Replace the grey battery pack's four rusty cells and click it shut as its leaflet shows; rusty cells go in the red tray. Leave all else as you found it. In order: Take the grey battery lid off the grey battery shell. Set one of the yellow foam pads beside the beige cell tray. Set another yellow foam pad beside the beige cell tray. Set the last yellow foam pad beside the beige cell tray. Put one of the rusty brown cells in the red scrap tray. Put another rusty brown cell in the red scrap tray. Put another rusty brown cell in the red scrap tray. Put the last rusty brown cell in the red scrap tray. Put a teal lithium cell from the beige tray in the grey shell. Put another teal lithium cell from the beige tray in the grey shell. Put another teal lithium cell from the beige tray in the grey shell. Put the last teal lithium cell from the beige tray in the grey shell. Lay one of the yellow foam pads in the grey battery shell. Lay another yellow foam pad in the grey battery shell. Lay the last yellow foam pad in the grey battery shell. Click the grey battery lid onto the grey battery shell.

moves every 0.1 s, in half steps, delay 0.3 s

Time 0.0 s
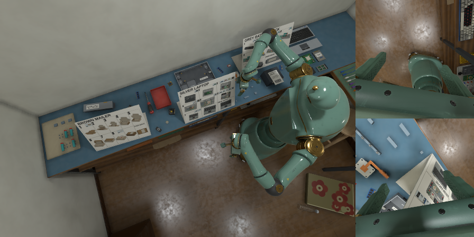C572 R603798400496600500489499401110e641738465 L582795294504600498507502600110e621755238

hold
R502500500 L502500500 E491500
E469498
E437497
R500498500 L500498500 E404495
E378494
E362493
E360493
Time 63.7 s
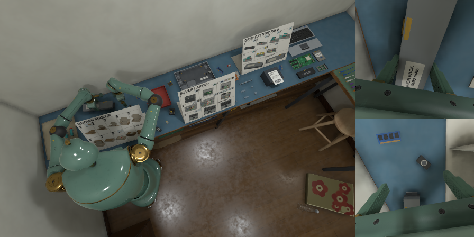C572 R394809385496600498533499406110e461753359 L333830384496600501515501401059e305771317

Le512454503
Le516456502
Le521460502
Le523462501
Le525464501
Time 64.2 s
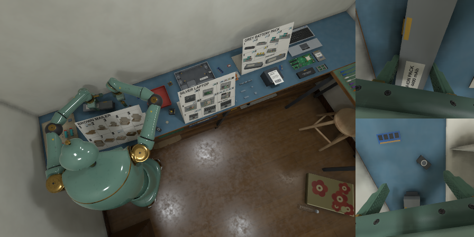C572 R394809385496600498533499406110e461753359 L333830384496600501515501401059e308759318

Le522472500
L500494500
hold
hold
hold
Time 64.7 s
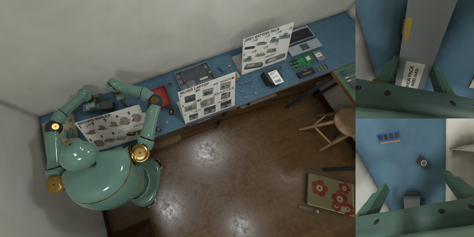C572 R394809385496600498533499406110e461752359 L333830384496600501515501401059e313752318

hold
Re495474496
R499498497e493450491
Re489444489
R501498498500500500500e488446487 Le498498499
Re484446485
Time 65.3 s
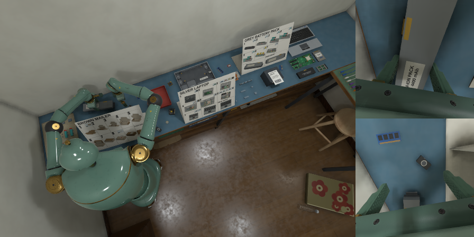C572 R394810385496600498533499406110e460747358 L333830384496600501515501401059e314752318

Re481444482
Re478446480
Re476450480
Re479462483
hold
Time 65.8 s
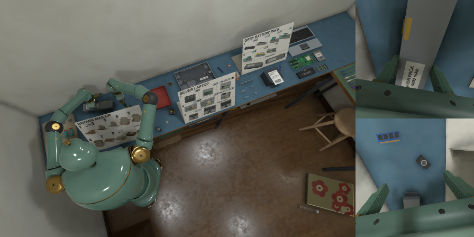C572 R394810385496600498533499406110e455732354 L333830384496600501515501401059e313752318

hold
hold
hold
R495504496500500500490 L502494494500498500500
R487508495500500500471e494512509 L506494491
